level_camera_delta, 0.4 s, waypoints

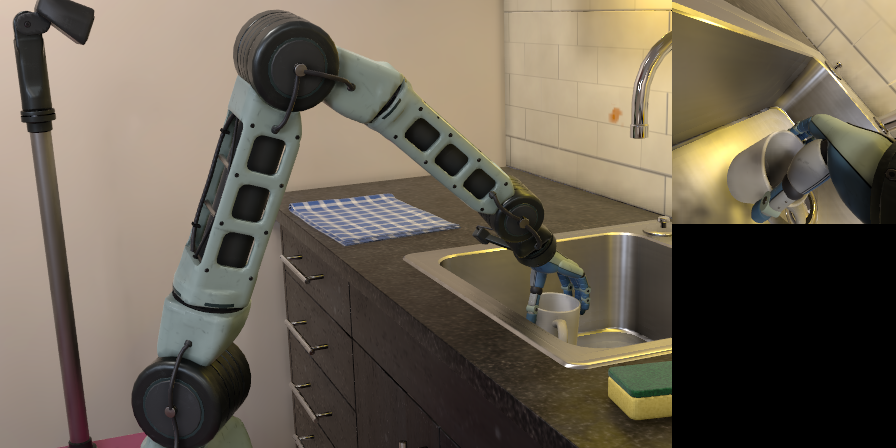R 317 495 1406, 0 100 0, 82 0 57, 76, tips 12 -10 103, 18 78 105, 3 78 106, -11 75 102, -23 71 92. Camera 1328, -1 23 97, 100 6 0

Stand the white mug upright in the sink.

R500518500500500500485t501532504i498473498m501483498r500496500
